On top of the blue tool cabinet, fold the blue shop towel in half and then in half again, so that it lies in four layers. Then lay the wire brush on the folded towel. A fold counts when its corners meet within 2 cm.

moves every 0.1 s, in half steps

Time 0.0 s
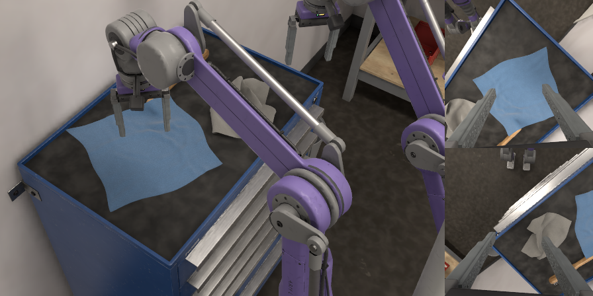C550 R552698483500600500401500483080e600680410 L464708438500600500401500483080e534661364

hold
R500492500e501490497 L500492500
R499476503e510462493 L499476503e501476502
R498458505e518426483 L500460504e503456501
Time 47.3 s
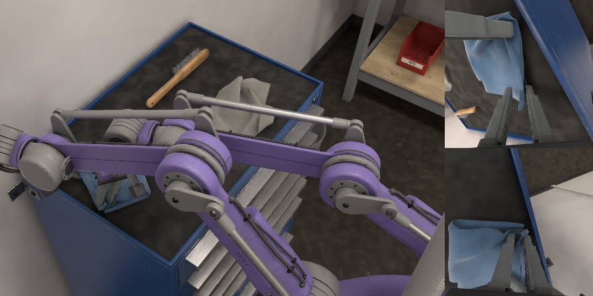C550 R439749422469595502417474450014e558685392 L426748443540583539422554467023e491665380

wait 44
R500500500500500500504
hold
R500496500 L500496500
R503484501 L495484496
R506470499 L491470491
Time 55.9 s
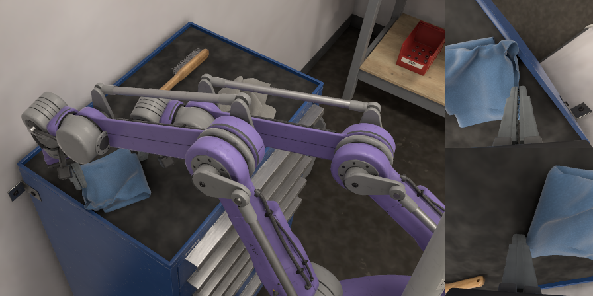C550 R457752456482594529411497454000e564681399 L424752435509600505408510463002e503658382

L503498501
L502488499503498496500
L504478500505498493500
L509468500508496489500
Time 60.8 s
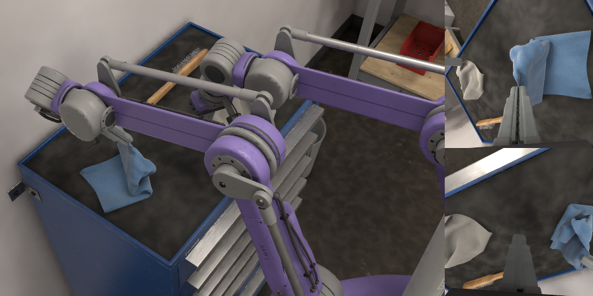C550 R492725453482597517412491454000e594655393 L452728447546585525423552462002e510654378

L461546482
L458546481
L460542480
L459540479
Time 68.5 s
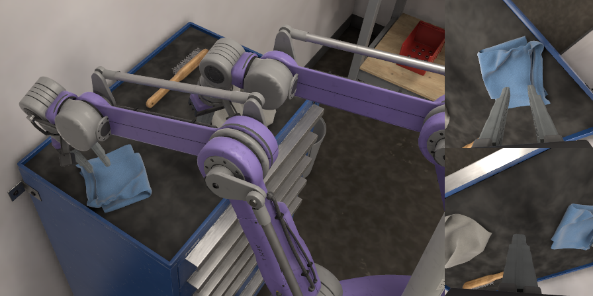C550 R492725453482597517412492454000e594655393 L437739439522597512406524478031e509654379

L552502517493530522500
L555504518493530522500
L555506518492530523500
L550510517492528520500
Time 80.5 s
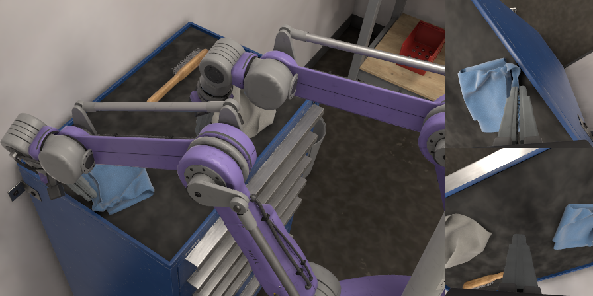C550 R492725453482597517412492454000e594655393 L432750426532594511413534466002e500659378

L500502500500500500514
L500504500500500500512
L500504500
R499500498500500500514 L499498498502500499504
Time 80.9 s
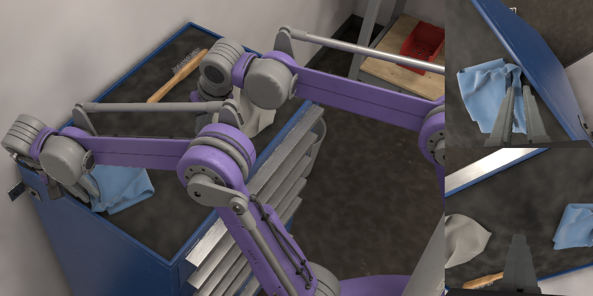C550 R492725453482597517412492454000e594655393 L432750426532594511413534466014e500659378

R490502490499500503508 L495484498505500497500
R475504479496498505512 L493470499508498494507
R460508467492498506500 L489462506513494491500
R444512459490498510513 L488462516517490489500
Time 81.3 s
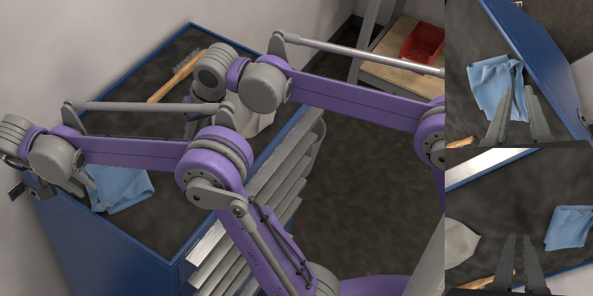C550 R486726448478597513413486453018e592656393 L430744427537591519416541466021e499659377

R426514451486498512500 L488472529518484488500
R414516444484498513506 L489482542518478488504
R407516441484498513500 L488488550520474487500
R408516442484498513504 L490488549519476485500
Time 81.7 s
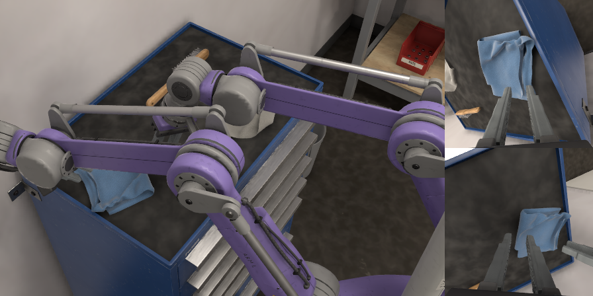C550 R467730436469595502415473455029e583661394 L428740436541583538426554460025e496661377

R408518442485498510500 L493492538514480488500
R408522442487500509500 L494496528510484490500
R411526443490502507500 L497500515505488493500
R415528446494504506503 L498504505500494496504
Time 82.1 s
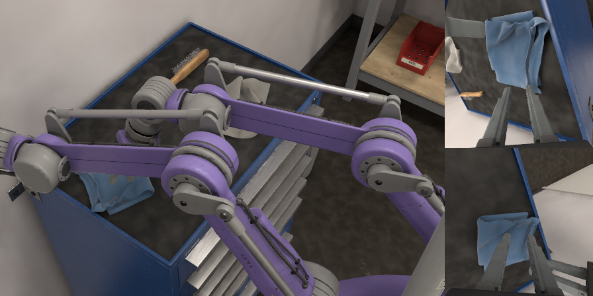C550 R450734426464593495417466457029e570672394 L427739441542578547434561456025e494662377

R428524454496504505500 L501506502499496498500
R445518466496504505500 L503506501499496498500
R472510481 L503502501
R492502493
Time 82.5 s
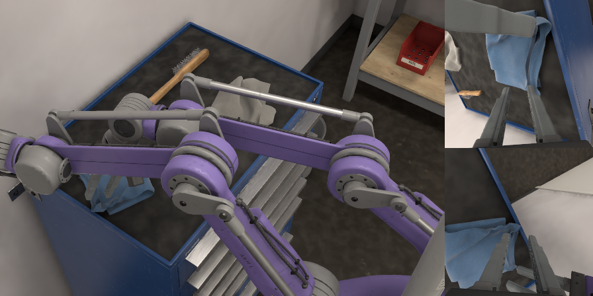C550 R438738418462592493416462460032e561681393 L427740441541578547436562454029e494662377

hold
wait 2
L500500500500500500503
hold
hold
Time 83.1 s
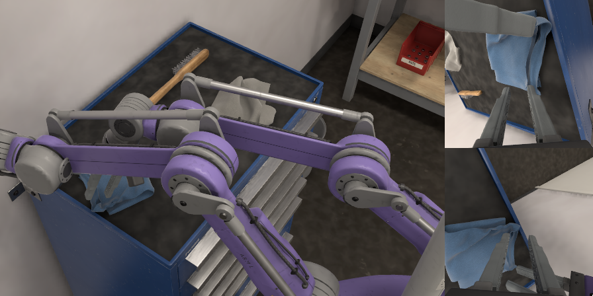C550 R438738418462592493416462460032e562681393 L427740441541578547436562454029e494662377

R498516510499508498490 L502514492493500508490
R498530517495514496484 L504528486488500516486
R498532517494514497500 L507530487486500516500
R499528512496510497500 L507526492489500513500
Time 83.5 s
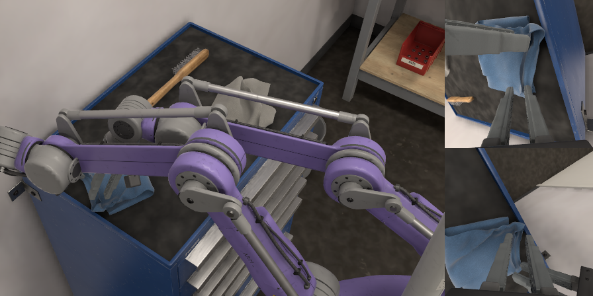C550 R438742421463593494413463467022e560683394 L428744440536583543432554451018e497660377

R498526505499506498500 L505522497
R498524501 L505520502
R498520501 L504516503498498501500
R500514500 L504512503498498501503
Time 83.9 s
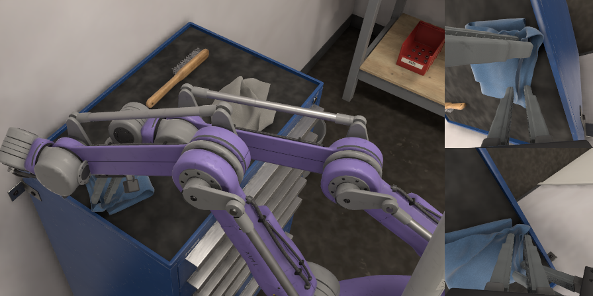C550 R437748422463593494412463470016e559684394 L429748439532586540430550449018e498660378

R500508500500500500503 L504506503500500500500
hold
L500500500500500500496
R500500500500500500490 L500500500500500500489
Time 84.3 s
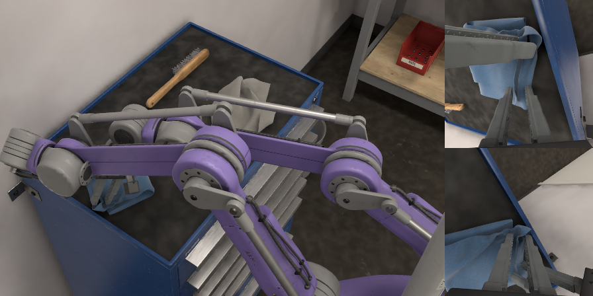C550 R437749422463593494412463471019e559685394 L429750439532586539430549448017e498660378

hold
R503500501
hold
R500500500500500500495 L500502500500500500495
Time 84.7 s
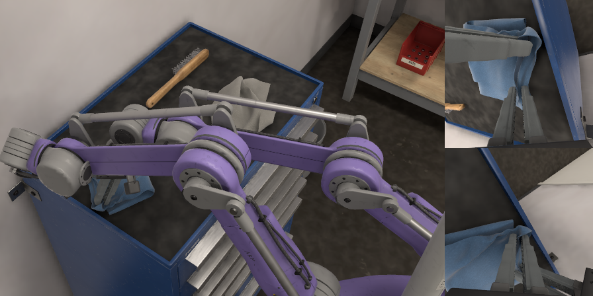C550 R438749422463593494412463471008e560684394 L429750440532586539430549448009e498660378

R500500500 L500502500500500500495
R503500501500500500504 L500500500
hold
R500500500500500500495
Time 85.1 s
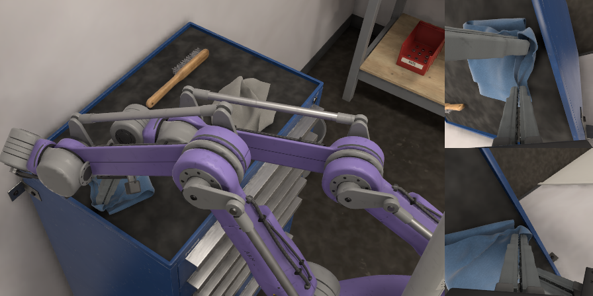C550 R438749422463593494412463471002e560684394 L429750439532586539430549448003e498660378

hold
hold
hold
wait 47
L500496500500502500500
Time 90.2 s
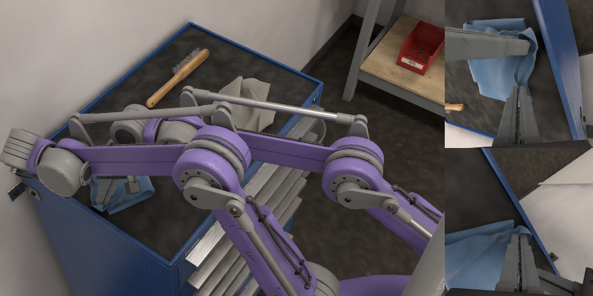C550 R438749422463593494412463471002e560684394 L429750439532586539430549448003e498660378

L495490498502506504500
L490486494505510504500
L486492491505510504500
L485500492503510505500
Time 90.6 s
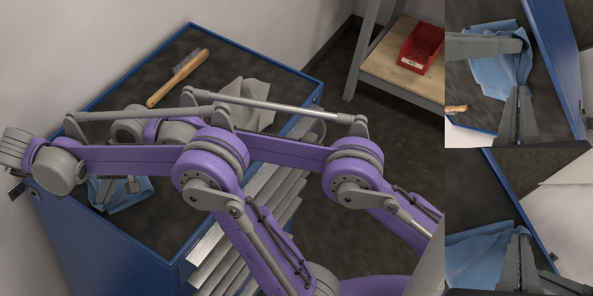C550 R438749422463593494412463471002e560684394 L427748438532586539425548454003e498660377

L490502494502506504500
L496500497
hold
hold
hold
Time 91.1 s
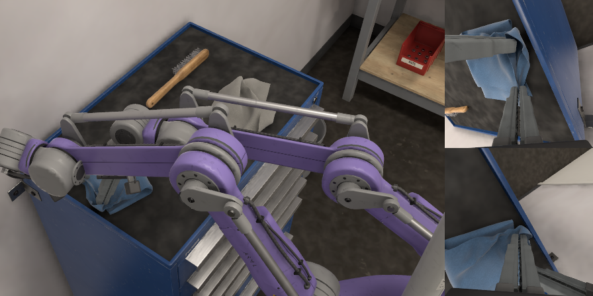C550 R438749422463593494412463471002e560684394 L426748438531586539424548456003e497660377

R514484509504494503500 L515484510496498500500
R528466519510488506500 L532468522493496499500
R539452527514488509500 L542456528490496498500
R542450528514488509500 L545454528488496499500
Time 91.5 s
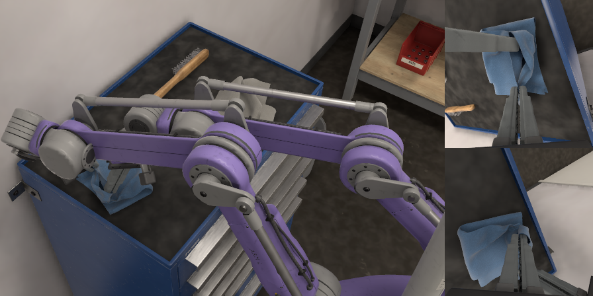C550 R444741426459591498416462461002e566676394 L433741442531588535426546451003e502657378

R544450531516490509500 L543452529488494499500
R547448534519492510500 L544450531488496499500
R552446534519492510500 L546446532488496499500
R553448535519494510500 L548448531490498498500
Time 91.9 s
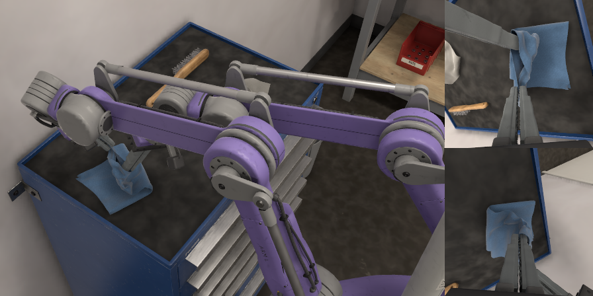C550 R454730433453588507422462451002e579664392 L443730449530591528427541445003e510654378

R549460533518496508500 L545456528491498500500
R545472528515496508500 L536468526493498499500
R539484527512496505500 L533478523495500498500
R536494524511498503500 L526486520
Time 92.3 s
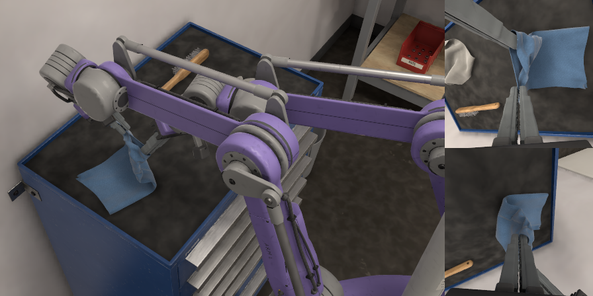C550 R464725439448584515425463445002e590656390 L451723454530592523428538443003e515652378

R521500514 L516494512
R507500505
R500500500500500500500
hold
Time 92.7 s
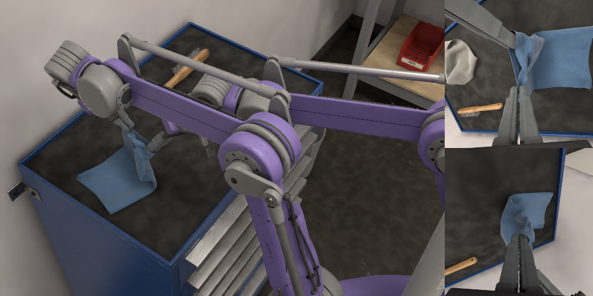C550 R466725440447583517425464444002e593655390 L452723455530592523428538443003e516652378

L500500500
hold
hold
hold
R487518489496498497500 L484520486
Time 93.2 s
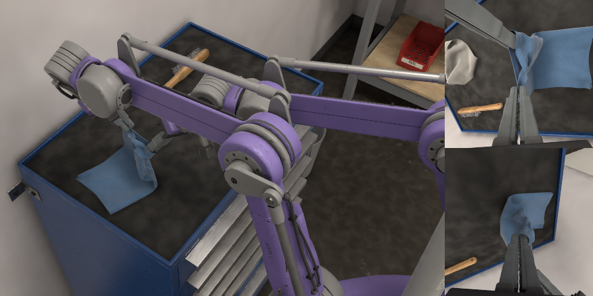C550 R465725440447584516425464444002e593655390 L452723455531592524428539443003e516652378

R474534477494496494500 L470540473503498501500
R463544472490494490500 L458552468507498501500
R461548469487494489500 L455552467511498499500
R461550469484496488500 L457552466512498498500
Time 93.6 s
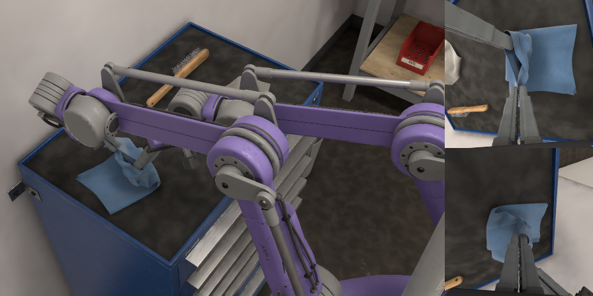C550 R459733435452587509425465444002e584660392 L444733449530591528429541444003e512653378

R461548469484496488500 L457550466511498499500
R463542472485496490500 L462546471509500500500
R466536475489498492500 L465540473509500500500
R470532478493498495500 L469534476
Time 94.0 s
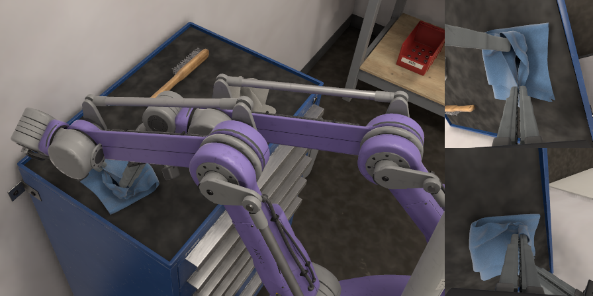C550 R450744428459591498423465447002e573669394 L435744441531588536429547447003e505656377

R473530478495498496500 L470530478504498500500
R476524481 L476526481
R481518485499500498514 L481520485500500500504
R487514489499500498504 L485514490
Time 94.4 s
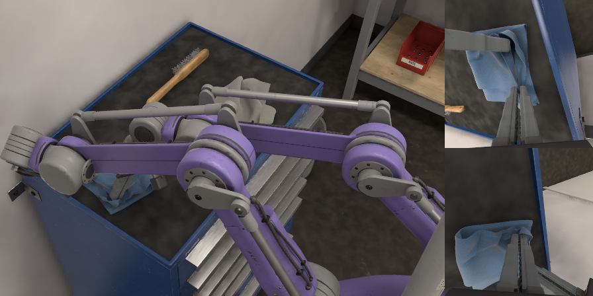C550 R445748425461592496423465447002e567675394 L431748438531587538430548447004e500658377

R491510491500500500508 L489510492500500500508
R493504495
hold
L500500500
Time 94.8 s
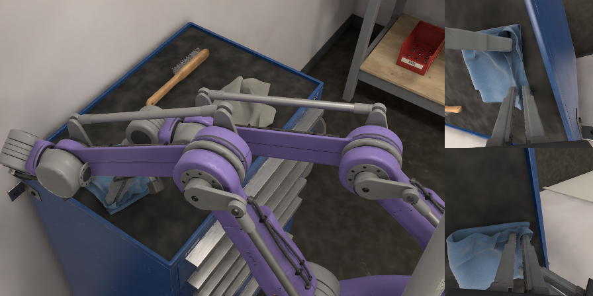C550 R444749423461592496423465447010e566676394 L429750437531587538430548447012e499659377

R501500502500500500497
hold
hold
hold
R500500500500500500506
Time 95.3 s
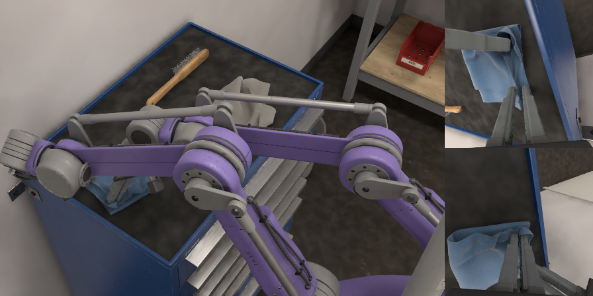C550 R444749424461592496423465447003e566676394 L429750437531587538430548447012e499659377

hold
hold
hold
R500500500500500500504 L499500498500500500504
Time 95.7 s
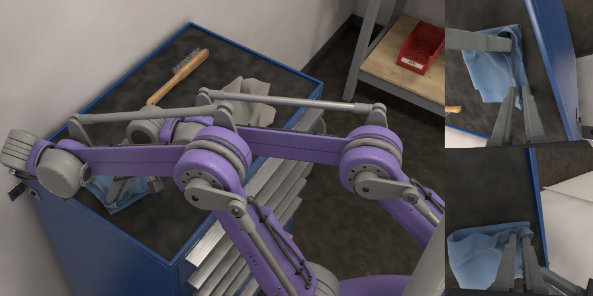C550 R444749424461592496423465447009e566676394 L429750437531587538430548447012e499659377

hold
R500496500 L499496498
R505484502 L496486497
R513470502 L495474496502500499504
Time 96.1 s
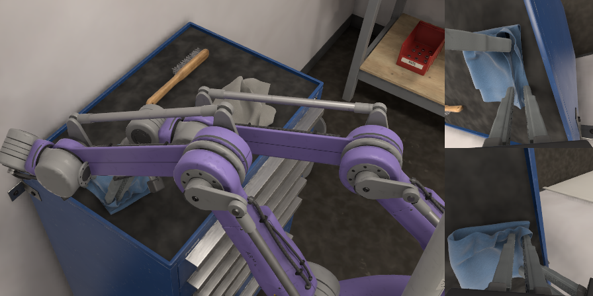C550 R444748424461592496423465447013e566676394 L429748437531587538430548447016e499659377

R522456504 L493466499506498494500
R532450508502500499505 L495466507510494490505
R533452512504500498500 L494472514513494486500
R531460511504500498500 L498478517514494484500
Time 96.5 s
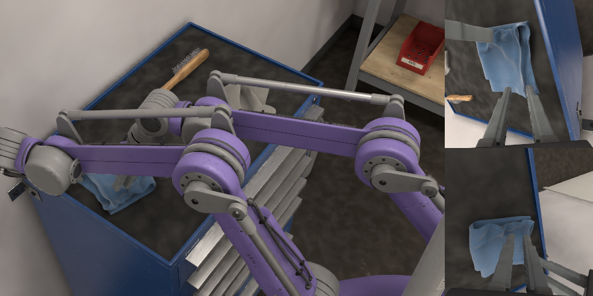C550 R449739425462592497423466447014e572670393 L428742437534584543434554448025e498660376

R519476506501500497497 L497488511
L500496504504498495500
L501500502
hold
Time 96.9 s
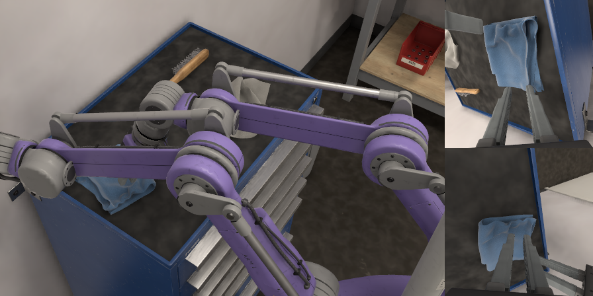C550 R453735426463593498422468446015e574668393 L427740439539579548439561450025e496661376

hold
hold
R487508523499508503497 L502504504494502506495
R473516546497516506494 L506506506486504512489
R462520565493522508500 L509508509482506514500
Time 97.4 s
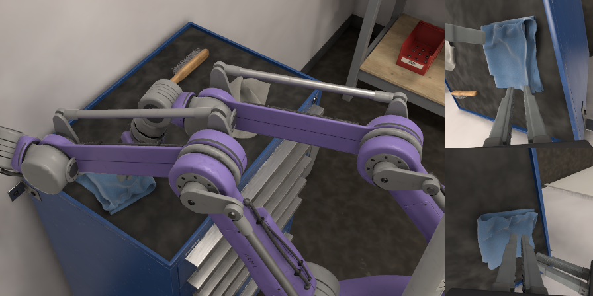C550 R450737431461592499420465451007e571671395 L428741440536582544436556448014e498660377

R459522572493526508500 L509508509481506515495
R459522572493526508500 L509510509478506514500
R458522570492526511493 L509510509478506514493
R458522570492524511500 L509508509481506515500
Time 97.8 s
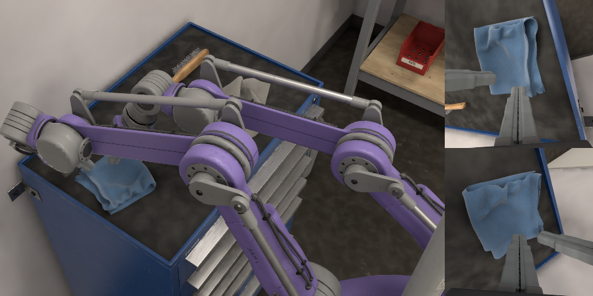C550 R441741446455589502415458469000e564683402 L430743442529591529428541444000e501658379

R462524565492522511500 L508508507482506514500
R474530545495516507500 L506512506487506509500
R485532524497510504500 L505516504493502504500
R492528506 L501516502496500502500
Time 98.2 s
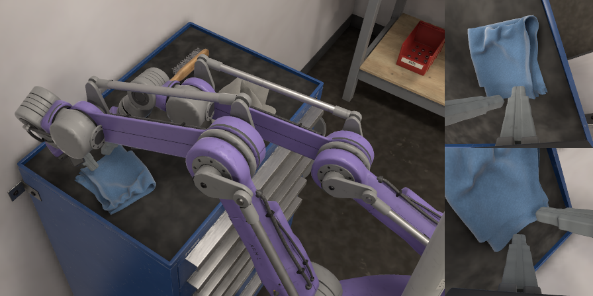C550 R435748456451587504414452482000e559694407 L431745443523595520424530443000e503658381

R498522501 L500516500
R502514499 L500518500
R500508500 L500518500
R500504500 L499516498
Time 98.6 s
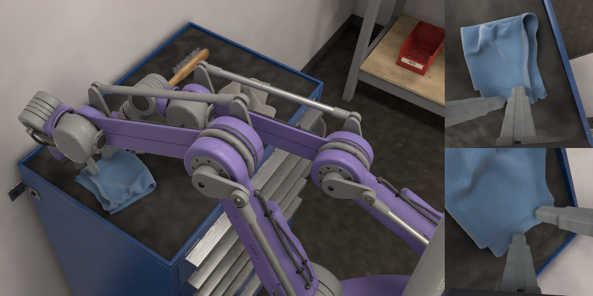C550 R435751456451587504414452482000e559695407 L431748443522596519423529443000e503659382

L499514498
hold
L500504500
hold
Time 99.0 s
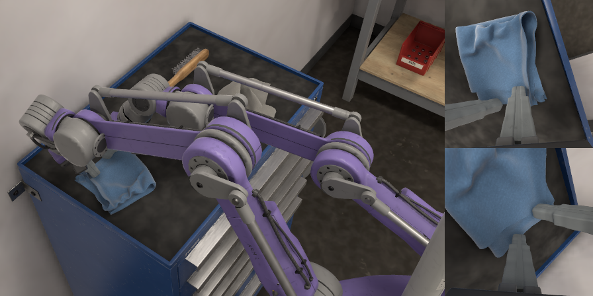C550 R435751456451587504414452482000e559694407 L431751443522596519423529443000e502659382

hold
L495500498
L489500497
L486500496
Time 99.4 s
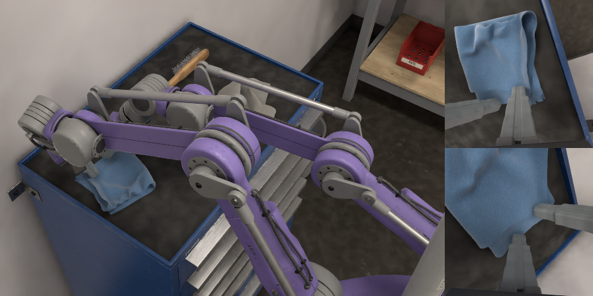C550 R435751456451587504414452482000e559694407 L430751443522596519423529443000e501659382

L488500495
L488500495
L489500497
L489500497
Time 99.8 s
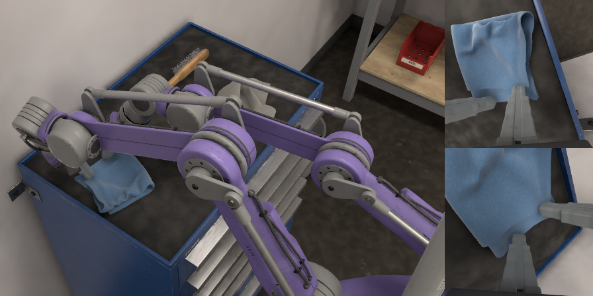C550 R435751456451587504414452482000e559694407 L428751442522596519423529443000e500660382

L489500497
L492500498
hold
hold
hold
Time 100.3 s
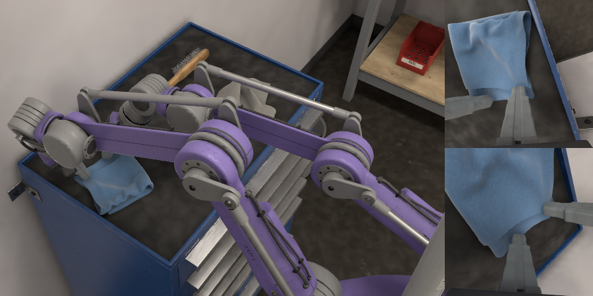C550 R435751456451587504414452482000e559694407 L426751441522596519423529443000e499661382

L500488500
L497478499
L483478498
L469482496
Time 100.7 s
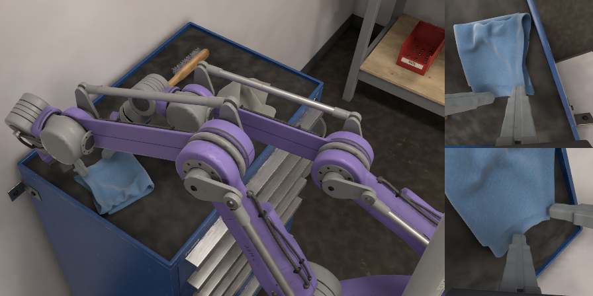C550 R435751456451587504414452482000e559694407 L425747441522596519423529443000e499661382

L459488495
L459492495
L473496496
hold
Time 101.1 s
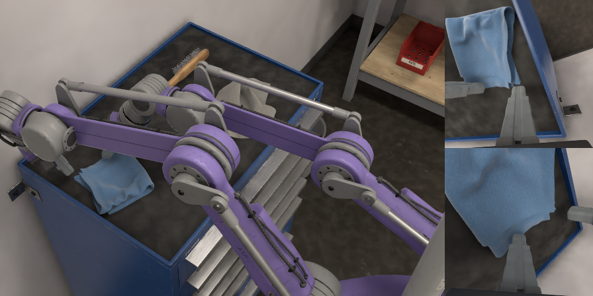C550 R435751456451587504414452482000e559694407 L418745440522596519423529443000e494664383

hold
hold
L506500511500500500514
L513500520500500500525
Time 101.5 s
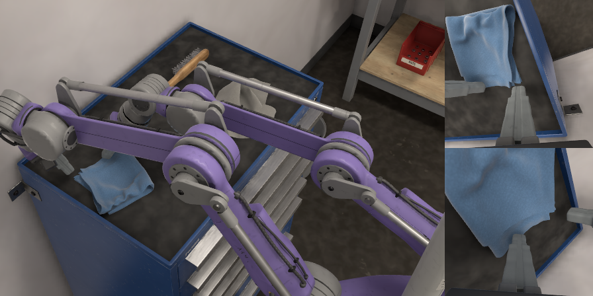C550 R435751456451587504414452482000e559694407 L418745441522596519423529443000e494664383

L519502526
L519502524500500500527
L518504522
L516508521
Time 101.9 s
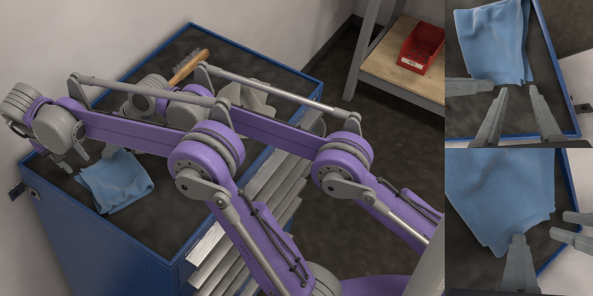C550 R435751456451587504414452482000e559694407 L422746446522596519423529443036e496663384

L511514517
L507518510
L507518505
L507514505
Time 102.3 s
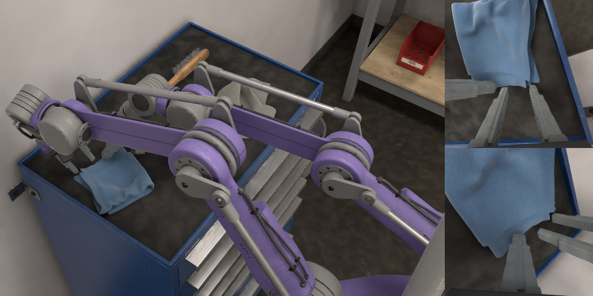C550 R435751456451587504414452482000e559694407 L424749448522596519423529443036e496664385

L506508506
L505506504
L503506501
L500504500
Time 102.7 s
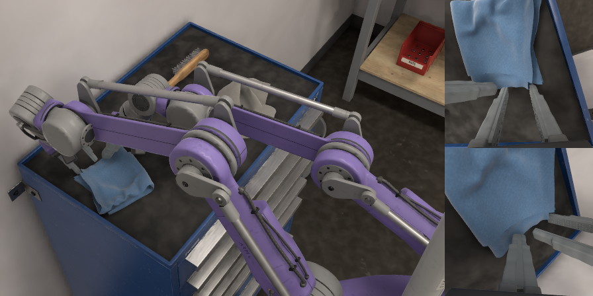C550 R435751456451587504414452482000e559694407 L425750449522596519423529443036e497664386

hold
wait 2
L496502497
L493502495
L492500493
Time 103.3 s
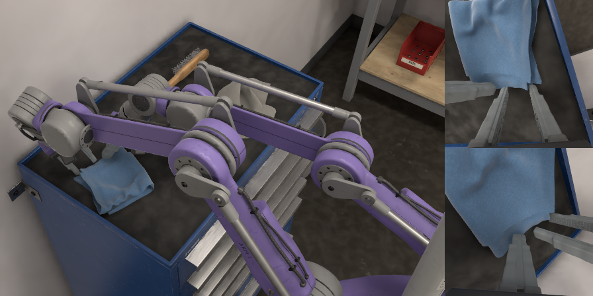C550 R435751456451587504414452482000e559694407 L424751448522596519423529443036e496664386

L492500493
L492500493
L492500493
hold
